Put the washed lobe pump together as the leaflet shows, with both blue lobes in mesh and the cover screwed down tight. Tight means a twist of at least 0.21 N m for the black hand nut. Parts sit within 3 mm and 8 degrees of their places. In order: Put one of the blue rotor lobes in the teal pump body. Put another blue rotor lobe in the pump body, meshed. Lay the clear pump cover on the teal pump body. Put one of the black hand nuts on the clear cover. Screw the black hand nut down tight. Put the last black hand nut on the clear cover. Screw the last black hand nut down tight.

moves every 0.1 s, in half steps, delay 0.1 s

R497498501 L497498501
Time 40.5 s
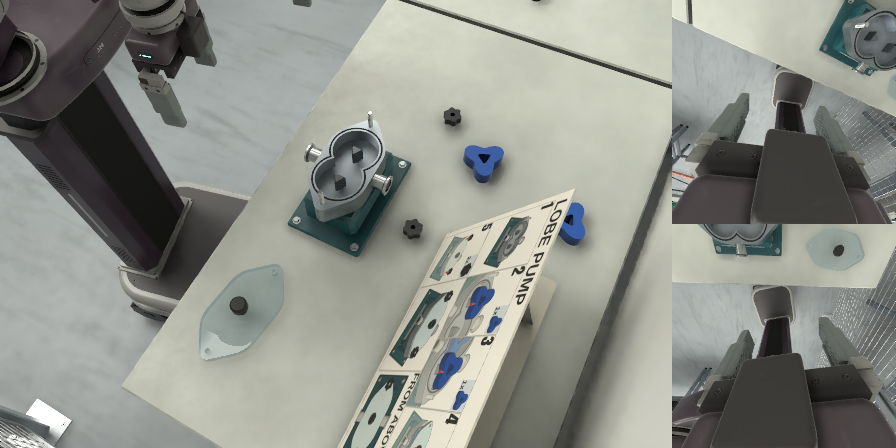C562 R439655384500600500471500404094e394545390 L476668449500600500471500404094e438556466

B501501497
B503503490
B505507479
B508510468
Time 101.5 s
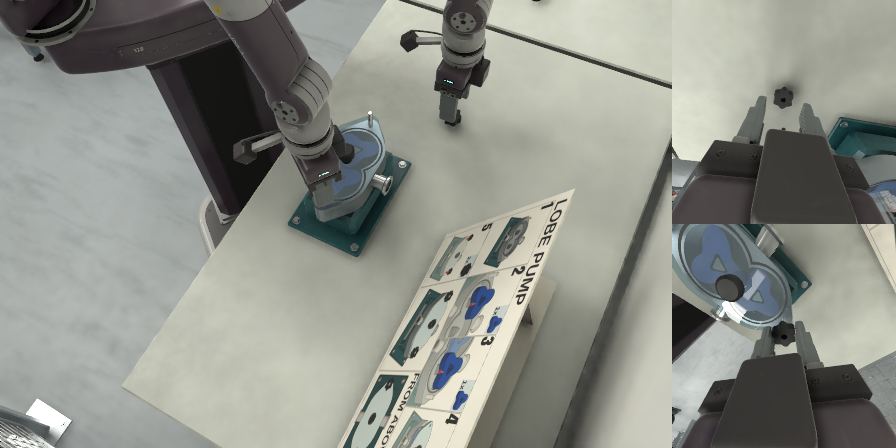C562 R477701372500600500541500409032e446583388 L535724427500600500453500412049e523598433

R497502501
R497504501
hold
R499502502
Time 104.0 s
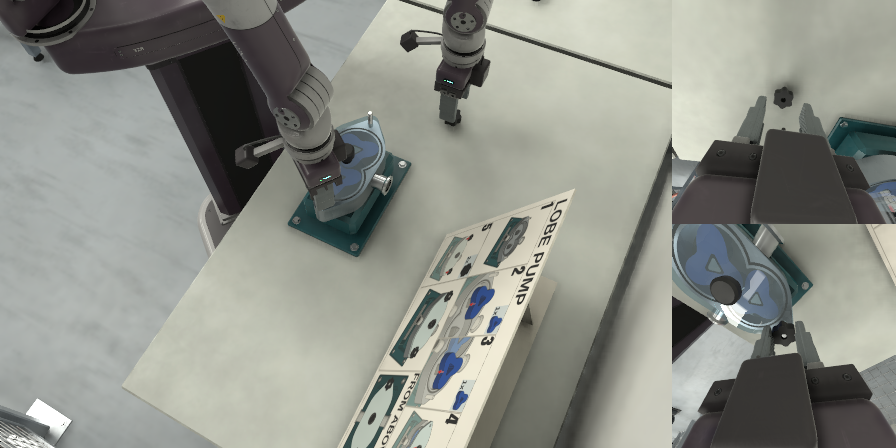C562 R477704372500600500541500409032e447586387 L535724427500600500453499412049e523598433

R497498501498518499500
R497498501500528500500
R497498501500532500500
R497498501500532500500
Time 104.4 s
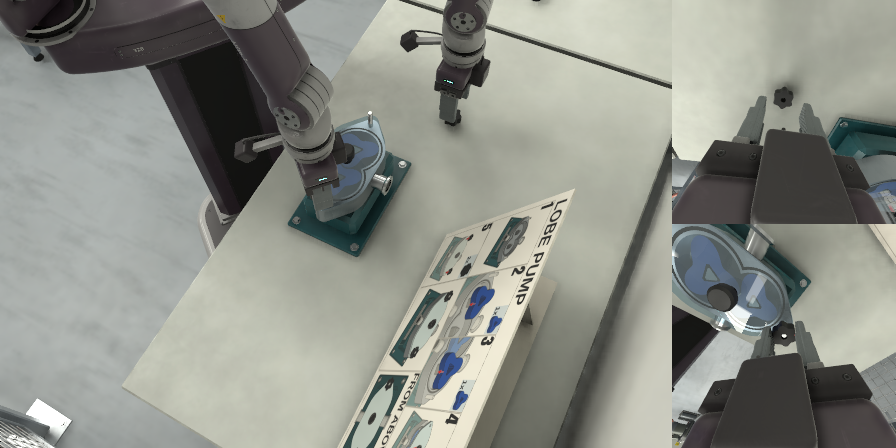C562 R477704372500600500527500404032e447585387 L535724427500600500453499412049e523598433

R497498501500532500500
R497498501500532500500
R497498501500532500500
R497498501498532499500
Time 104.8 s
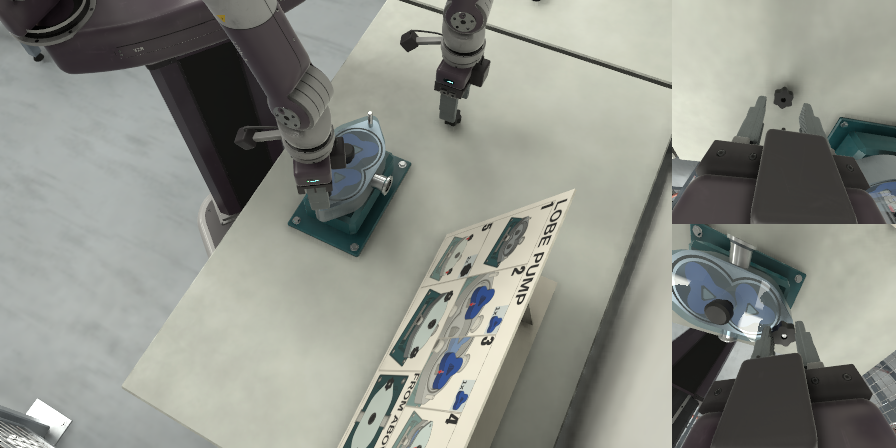C562 R477704372500600500504500400032e447586387 L535724427500600500453499412049e523598432

R497498501500532500500
R497498501500532500500
R497498501500532500500
R498498499500532500500
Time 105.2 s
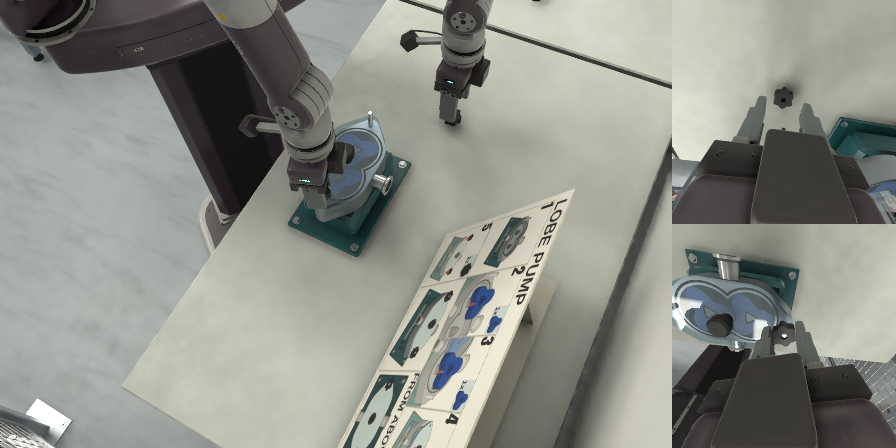C562 R477704372500600500480500402032e447586387 L535724427500600500453499412049e523598432

R498498499498532499500
R497498501498530499500
R497498501501530498500
R497498501500532500500
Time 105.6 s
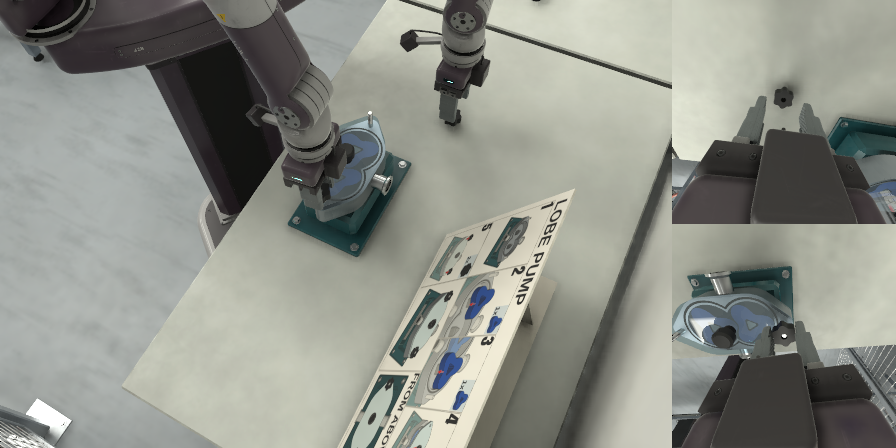C562 R477704372500600500459500409032e447586387 L535724427500600499453499412049e523598432

R497498501500532500500
R497498501500524500500
R497498501498512499500
hold
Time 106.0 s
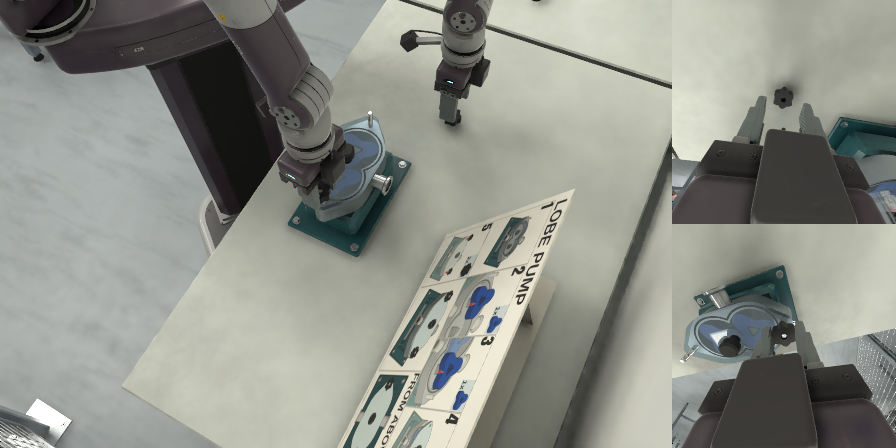C562 R477704372500600500442500419032e446586387 L535724427500600499453499412049e523598432

R497498501500500500500
hold
hold
R497498501500518500500
R497498501500550500500
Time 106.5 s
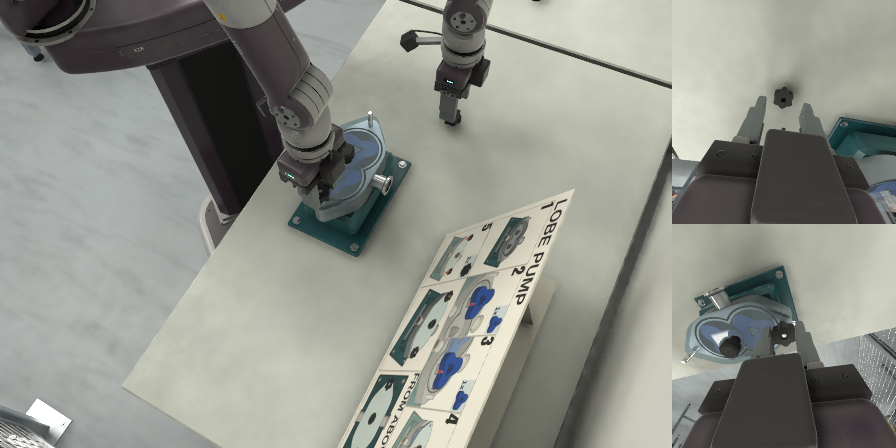C562 R477704372500600500440500420032e446586387 L535724427500600500453499412049e523598432

R497498501500572500500
R497498501500580500500
R497498501500580500500
R497498501500582500500
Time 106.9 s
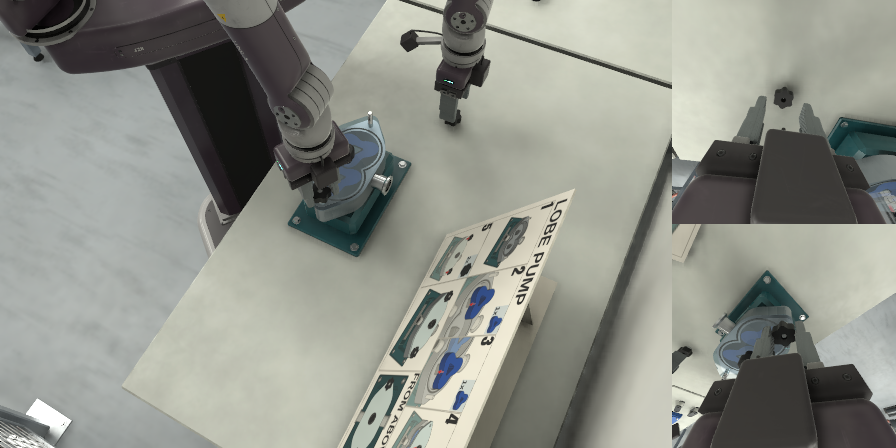C562 R477704372500600500409500460032e446586387 L535724427500600499453499412049e523598432

R497498501500580500500
R497498501500580500500
R498498499500582500500
R498498499500582500500
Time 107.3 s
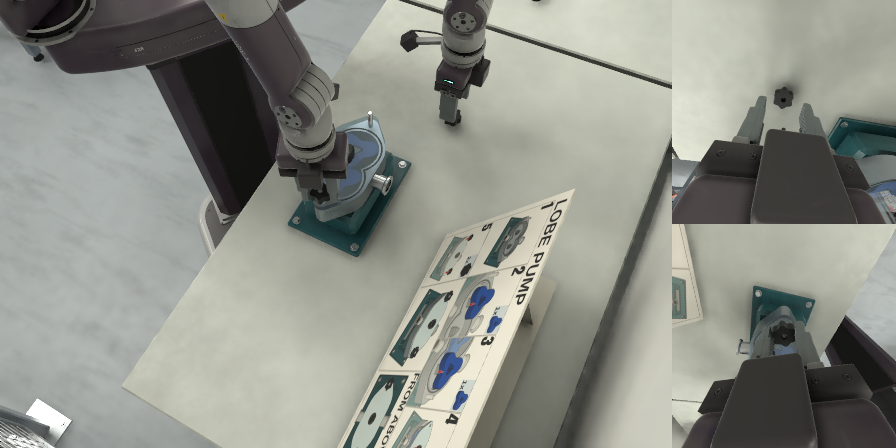C562 R477704372500600500401500517032e447586387 L535724427500600500453499412049e523598432

R498498499501580498500
R498498499501580498500
R498498499500582500500
R498498499500582500500
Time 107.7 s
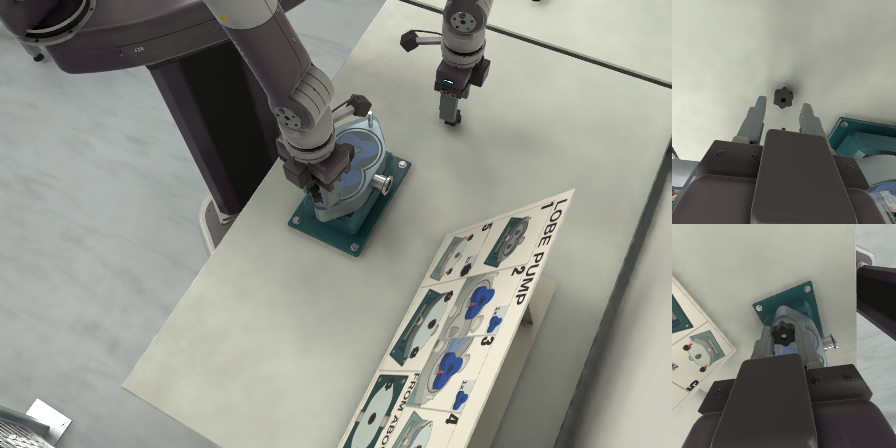C562 R477704372500600500428500569032e446586387 L535724427500600500453499412049e523598432

R498498499500582500500
R498498499500582500500
R498498499500574500500
R497498501500546500500
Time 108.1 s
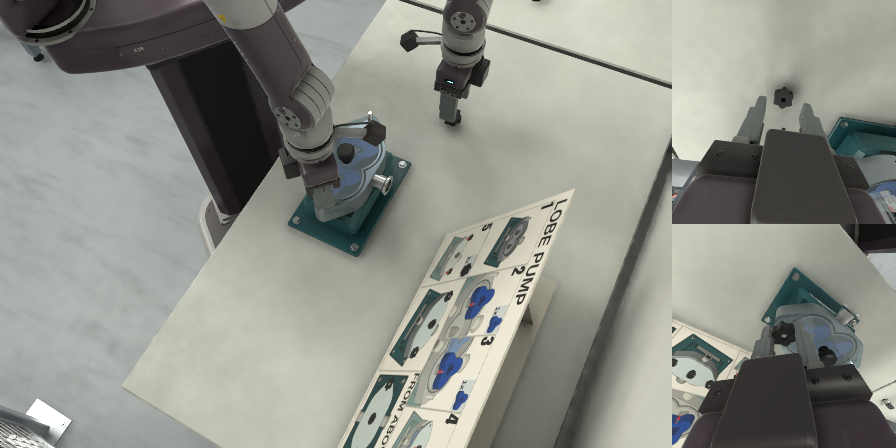C562 R477704372500600500479500598032e446586387 L535724427500600499453499412049e523598432

R497498501500518500500
hold
hold
R497498501500500500517
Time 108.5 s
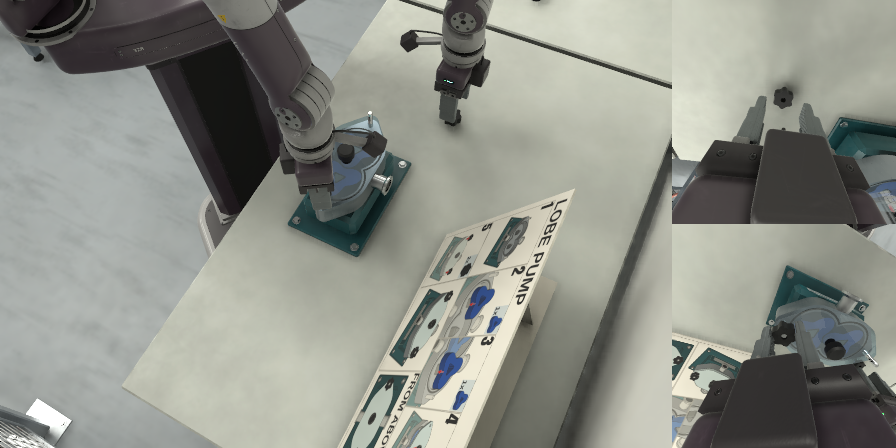C562 R477704372500600500493500600032e446586387 L535724427500600500453499412049e523598432

hold
hold
hold
hold
R496498502500474500500
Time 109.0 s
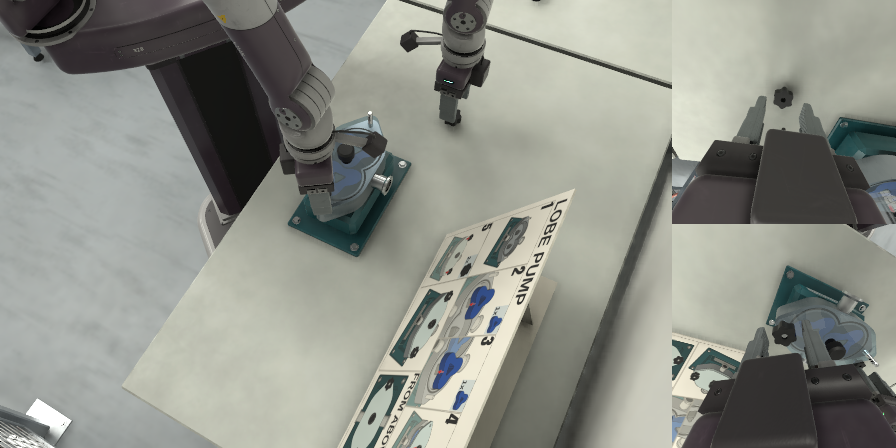C562 R477704372500600500493500600049e446586387 L535724427500600500453500412049e523598432

R496498502500426500500
R497498501500390500500
R497498501500378500500
R496498500500376500500
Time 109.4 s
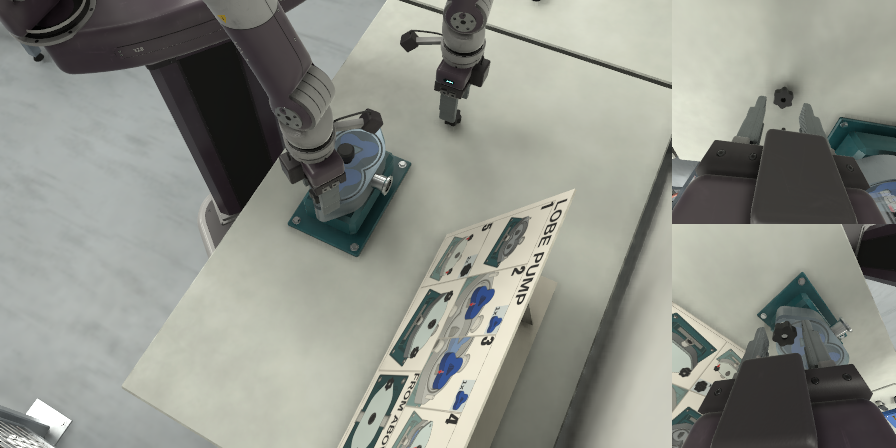C562 R477704372500600500441500581049e446586387 L535724427500600500453500412049e523598433

R496498500500376500500
R497498501500378500500
R496500502500378500500
R496500502500378500500
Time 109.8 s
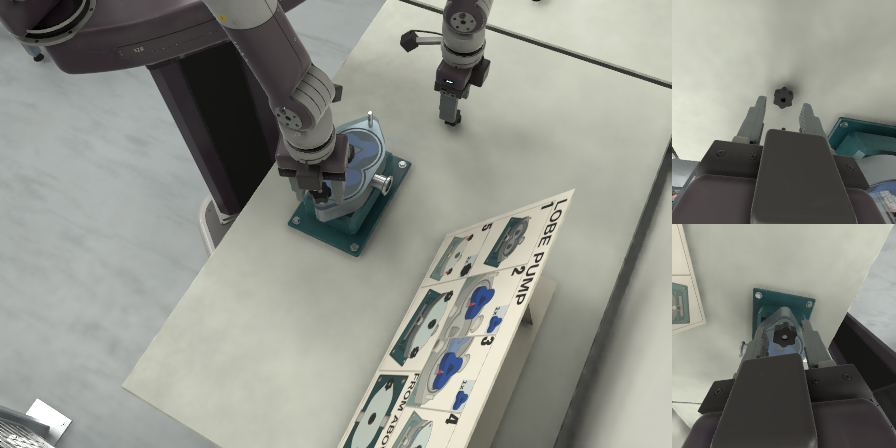C562 R477704372500600500400500503049e446586387 L535724427500600500453500412049e523598433

R497498501500378500500
R497498501500378500500
R497498501500378500500
R497498501500376500500
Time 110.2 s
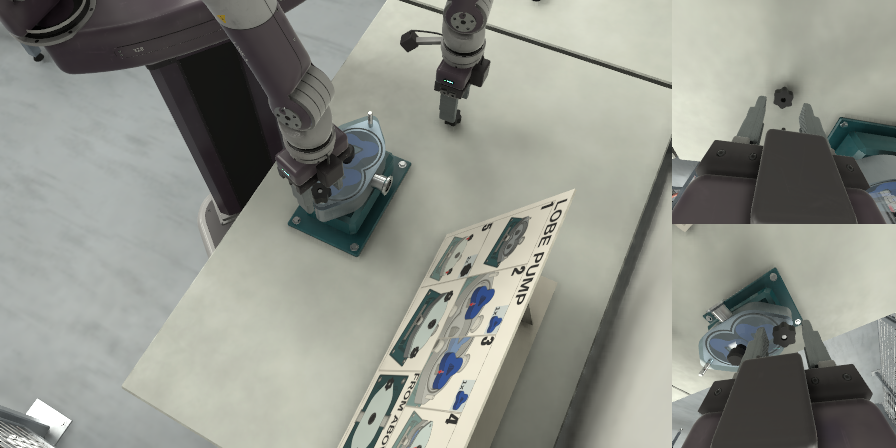C562 R477704372500600500435500424049e446586387 L535724427500600500453500412049e523598433

R497498501500378500500
R497498501500404500500
R497498501500452500500
hold
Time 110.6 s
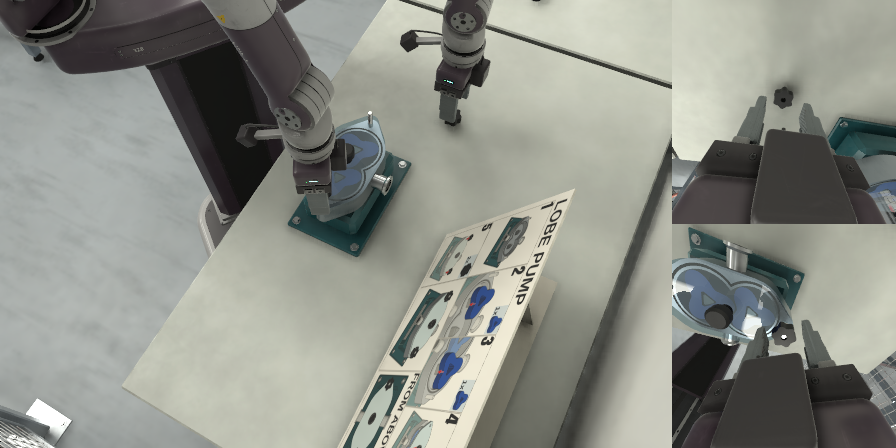C562 R477704372500600500505500400049e446586387 L535724427500600500453500412049e523598433

hold
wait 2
R496498502498500499495
hold
R499498502500500500500
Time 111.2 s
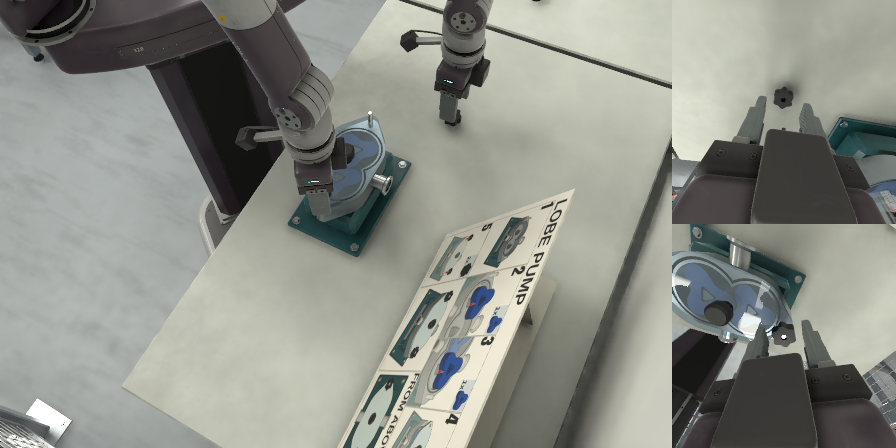C562 R477704372500600500507500400049e446586388 L535724427500600500453500412049e523598433

R499500502500500500495
R497500501
R497498501500500500495
hold
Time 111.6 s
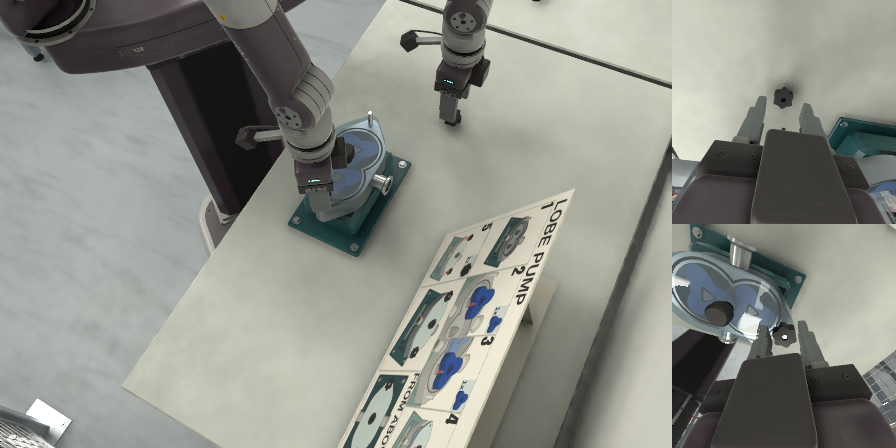C562 R477704372500600500507500400039e446586388 L535724427500600500453500412049e523598433

R497498501500500500495
hold
hold
hold
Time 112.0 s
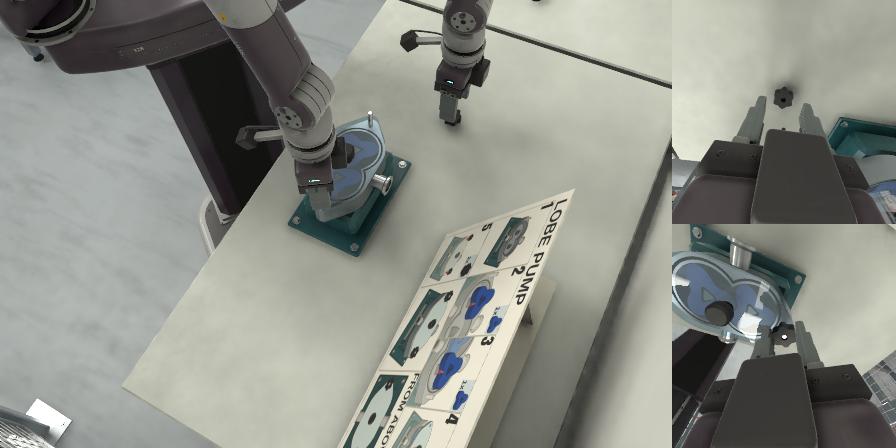C562 R477704372500600500507500400032e446586388 L535724427500600500453500412049e523598433

R496498502500500500495
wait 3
R496498502500518500500
R497498501501548498500
R497498501501570498500
R497498501500578500500
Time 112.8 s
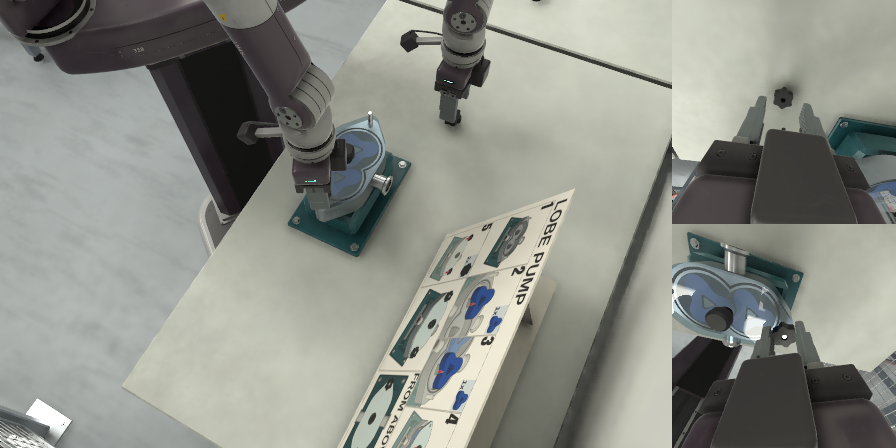C562 R477704372500600500491500400032e446586388 L535724427500600500453500412049e523598433

R497498501500578500500
R497498501500578500500
R497498501500578500500
R497498501501578498500
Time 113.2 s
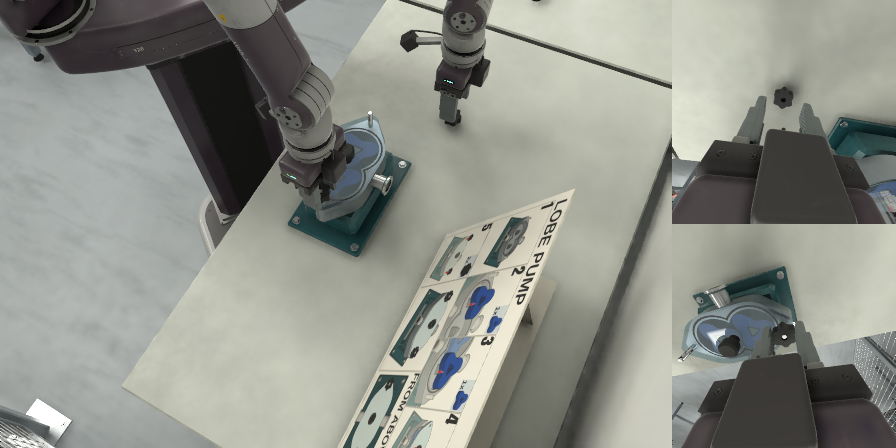C562 R477704372500600500439500421032e446586388 L535724427500600500453500412049e523598433

R497498501501578498500
R497498501500578500500
R497498501500578500500
R497498501501578498500
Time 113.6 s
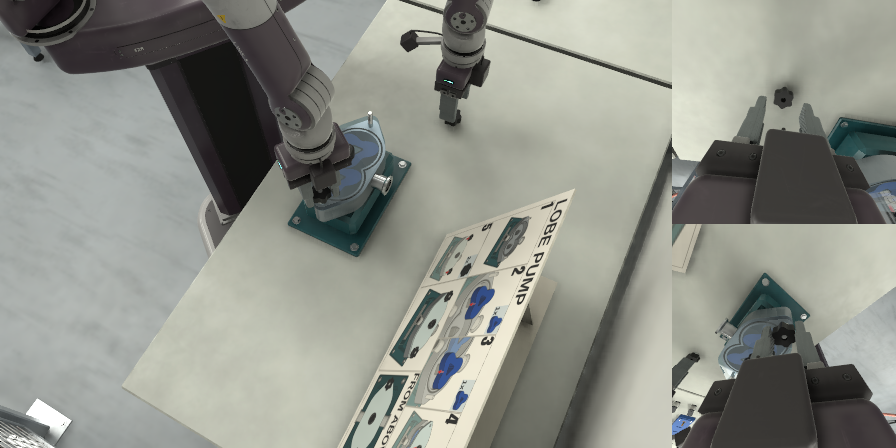C562 R477704372500600500406500467032e446586388 L535724427500600500453499412049e523598433

R497498501501578498500
R497498501500578500500
R497498501500578500500
R497498501500578500500
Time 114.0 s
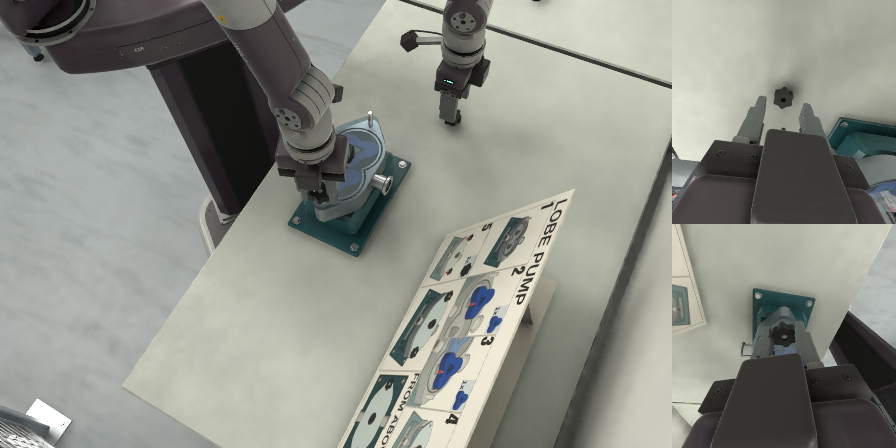C562 R477704372500600500403500523032e446586387 L535724427500600500453499412049e523598433

R496498502500578500500
R496498502500578500500
R497498501500578500500
R497498501500572500500
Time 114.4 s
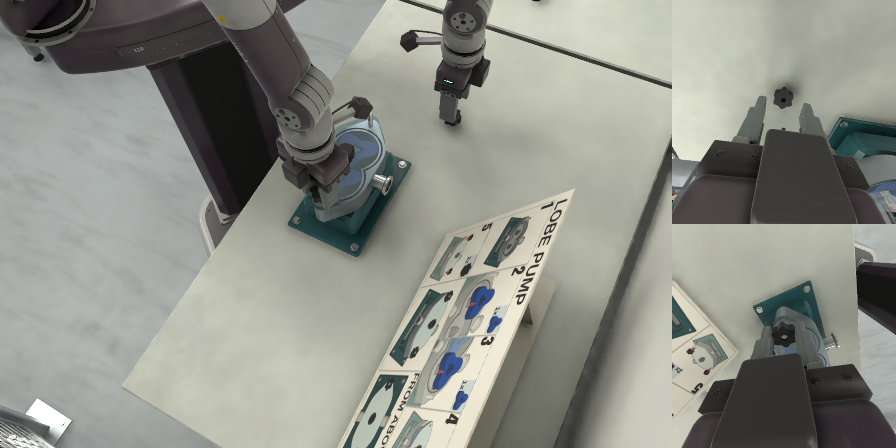C562 R477704372500600500430500572032e446586387 L535724427500600500453500412049e523598432

R497498501500546500500
hold
hold
hold
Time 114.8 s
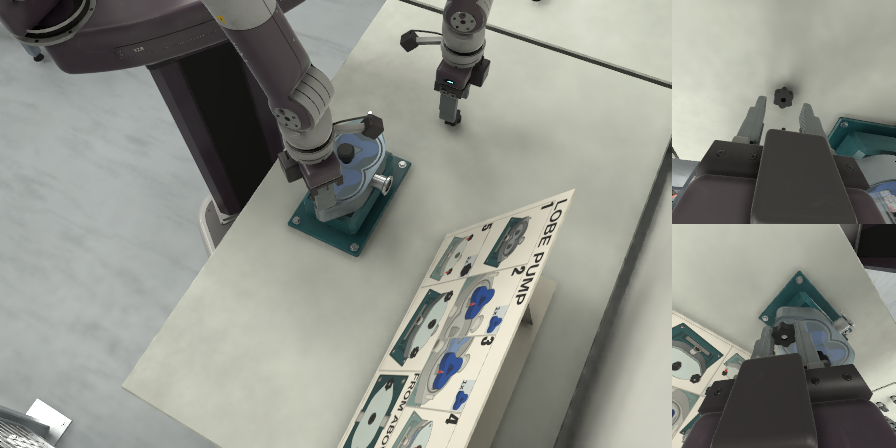C562 R477704372500600500459500591032e446586387 L535724427500600500453499412049e523598433

R497498501500500500517
hold
hold
hold
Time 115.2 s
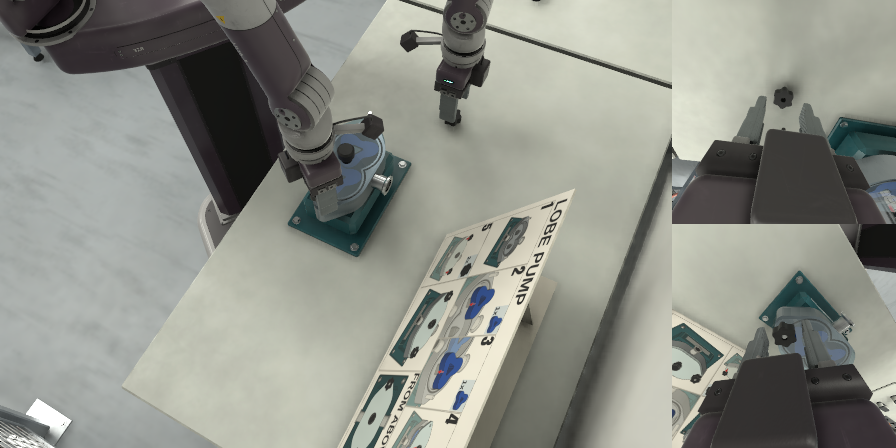C562 R477704372500600500459500591049e446586387 L535724427500600500453500412049e523598432

hold
hold
R496498502498500499495
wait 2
R499498502501500498495
hold
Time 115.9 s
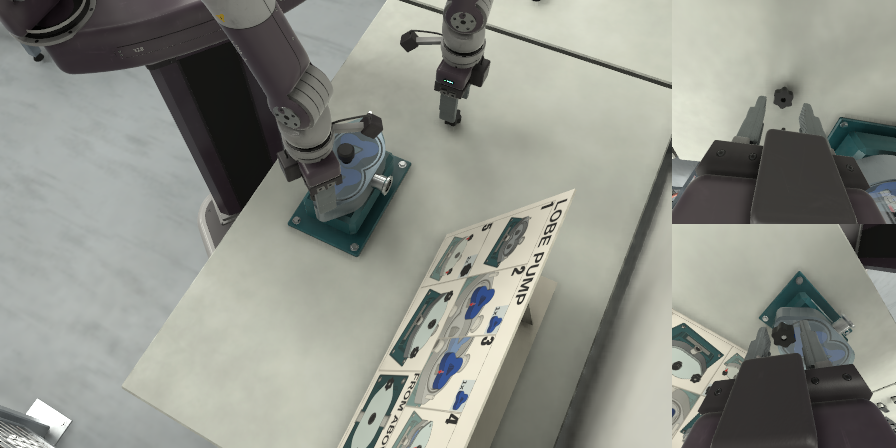C562 R477704372500600500459500591044e446586388 L535724427500600500453500412049e523598433

R497498501500500500495
hold
R497498501500500500495
hold
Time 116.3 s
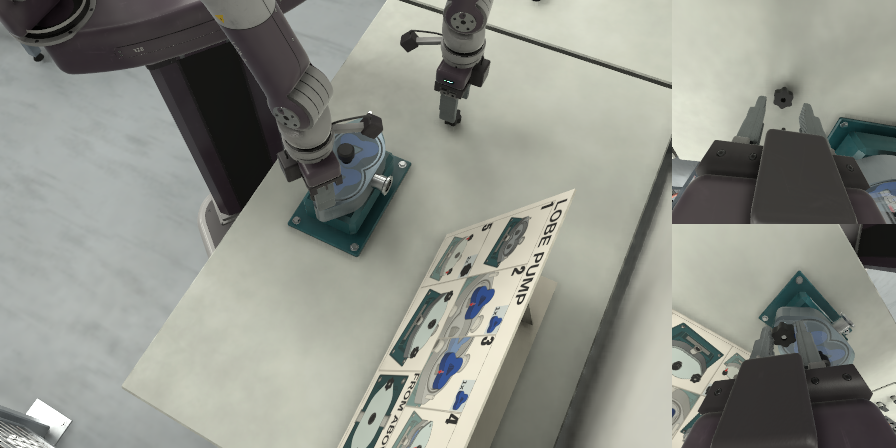C562 R477704372500600500459500591034e446586388 L535724427500600500453500412049e523598433

hold
hold
R497500501500500500495
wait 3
R497498501500500500518
hold
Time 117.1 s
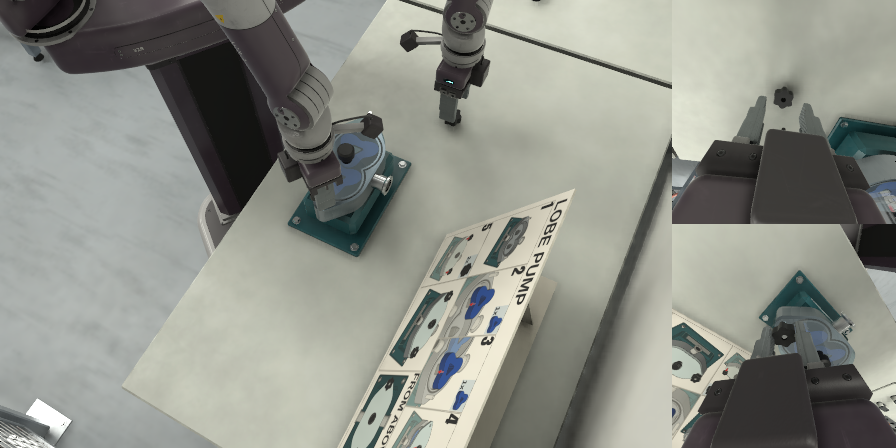C562 R477704372501600500459500591032e446586388 L535724427500600500453499412049e523598433

hold
hold
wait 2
R497498501500474500500
R497498501500426500500
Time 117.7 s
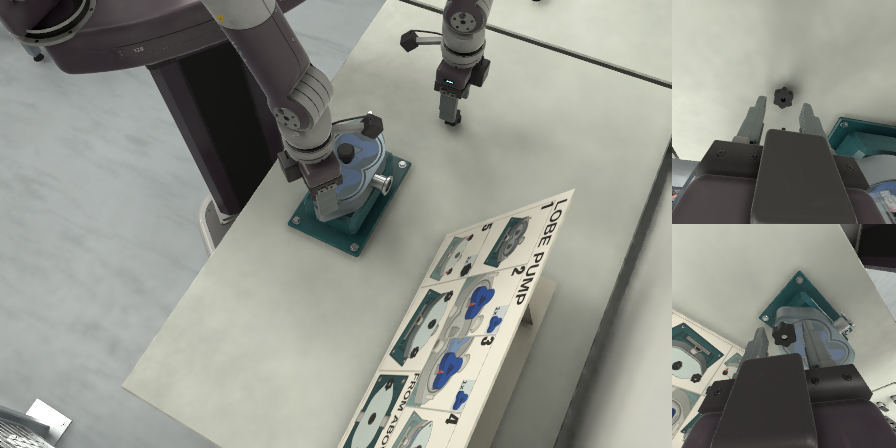C562 R477704372500600500459500591050e446586388 L535724427500600500453500412049e523598433

R499498502500390500500
R499498502498378499500
R496500502498378499500
R495500501500378500500
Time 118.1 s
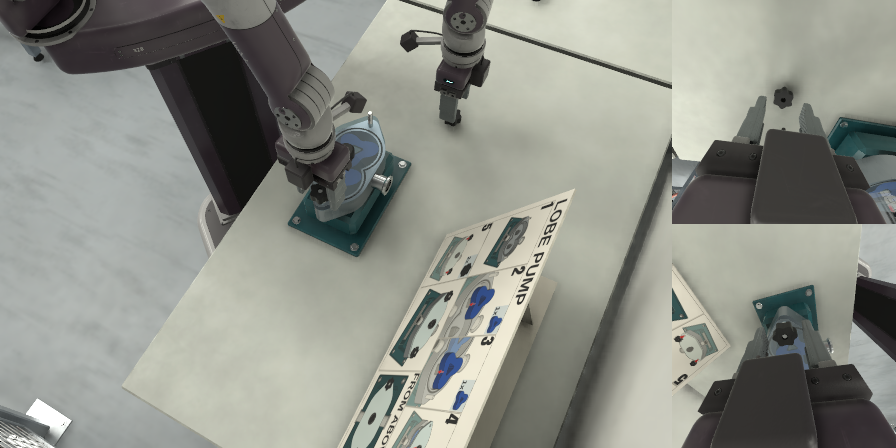C562 R477704372500600500411501545050e446586388 L535724427500600500453500412049e523598433

R497498501500378500500
R498498499500378500500
R499498502500376500500
R497498501500376500500
